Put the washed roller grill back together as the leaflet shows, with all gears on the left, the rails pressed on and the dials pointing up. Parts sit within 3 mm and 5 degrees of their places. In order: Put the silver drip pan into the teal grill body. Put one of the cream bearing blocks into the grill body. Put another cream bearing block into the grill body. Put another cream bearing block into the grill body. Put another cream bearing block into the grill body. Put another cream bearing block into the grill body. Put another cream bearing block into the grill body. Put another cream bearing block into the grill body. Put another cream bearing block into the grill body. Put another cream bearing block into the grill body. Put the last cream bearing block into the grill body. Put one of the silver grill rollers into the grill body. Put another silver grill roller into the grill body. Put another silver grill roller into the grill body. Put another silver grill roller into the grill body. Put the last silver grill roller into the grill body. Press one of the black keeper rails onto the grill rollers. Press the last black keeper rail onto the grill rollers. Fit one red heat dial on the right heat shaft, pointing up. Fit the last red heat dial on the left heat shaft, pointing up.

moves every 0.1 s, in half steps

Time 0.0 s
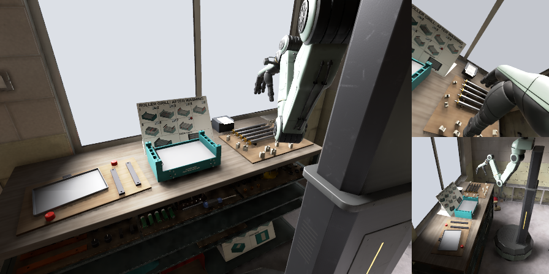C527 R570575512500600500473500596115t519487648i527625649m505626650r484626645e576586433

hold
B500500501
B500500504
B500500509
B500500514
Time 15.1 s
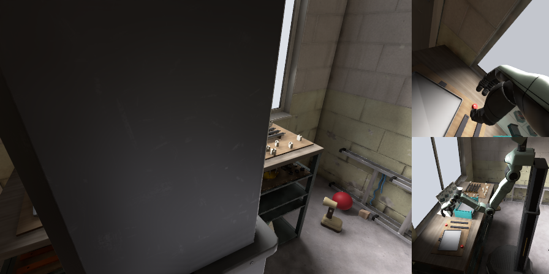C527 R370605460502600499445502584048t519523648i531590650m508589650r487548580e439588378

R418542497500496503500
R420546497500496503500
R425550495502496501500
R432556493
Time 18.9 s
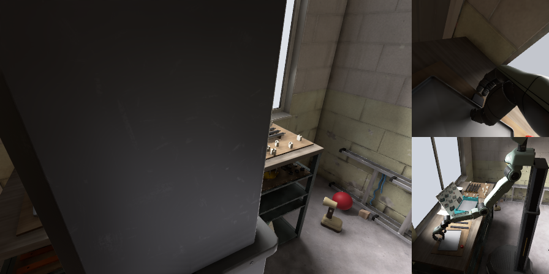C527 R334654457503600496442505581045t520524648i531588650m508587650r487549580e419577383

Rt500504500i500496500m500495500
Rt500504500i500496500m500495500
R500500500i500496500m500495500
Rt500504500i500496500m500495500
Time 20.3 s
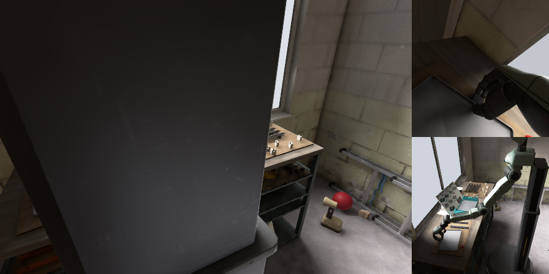C527 R334654457504600495441506581026t520536649i531581650m508581650r487549580e419577383

R500498500t502521493i499489497m500490497r500500497
R499494502t503532487i498482495m499484494r500500496
R499488502t504535485i497481494m499483493r500500496
R499486502t504535485i497481494m499482493r500500497
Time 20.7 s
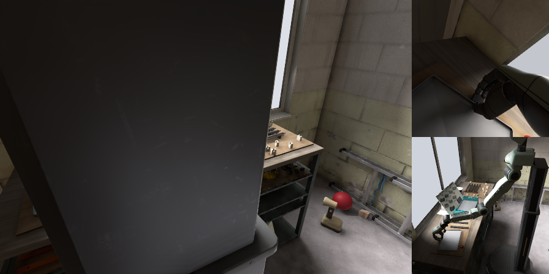C527 R334652457504600496441506581007t520548646i530573648m508575648r487549576e419577383

R500490500t503525489m500487495r500500497
R500490500i499490497m500494499r500500497
R498490499t502515493i499489496m500494498r500501497
R500490500t498484507i501505503m501506505r500500507
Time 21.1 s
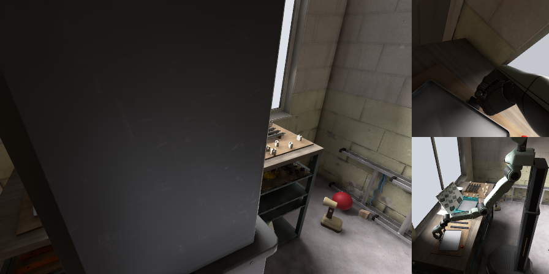C527 R333650457504600496441506581000t521559642i530569648m508565645r487549572e420577382

R499492502t498487507i501502503m501503505
R499496502t498491505i501500501m500501503
Rt500501501i500495500m500496500
Ri500495500m500494500
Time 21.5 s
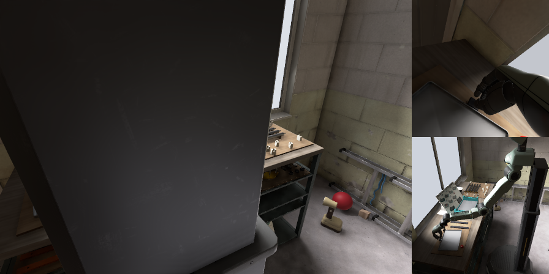C527 R333649457504600496441506581001t519548648i531569650m508567650r487549580e419577382

Rt500502500i500495500
Ri500494500m500497500
Rt501507498i499496499m499496498r500500499
Rt502522491i498490495m499489494r500500496
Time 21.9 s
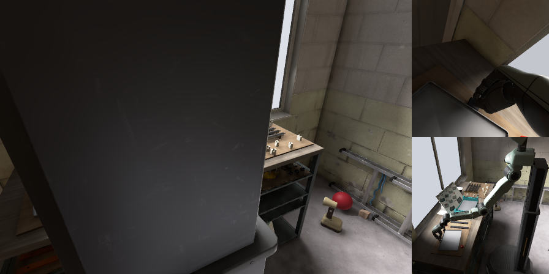C527 R333649457504600496441506581000t520550648i531563650m508563650r487549580e419577382

R501500498t504534483i496484492m498483490
Rt505534482m498483490r500500496
Rt504532483r500500497
Ri496484493r500500497
